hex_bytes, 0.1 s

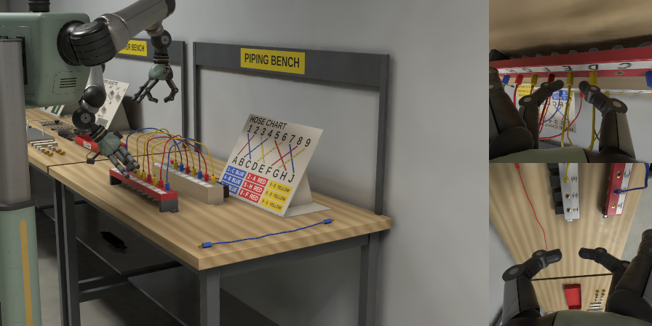R -314 315 2563, -3 100 -1, -85 -3 -53, 24, tips 0 -22 129, 23 102 129, 0 20 131, -23 102 129. L -384 507 2286, 65 75 12, -23 5 97, 23, tips 0 23 145, 23 -103 129, 0 -18 146, -23 -102 129. Base. Camera 608, 0 21 98, 100 0 0

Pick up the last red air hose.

800800800800800800CEC80080080080080080080080080080080080081F8067B8800800800C74800800800800800800800800800800800800800800800
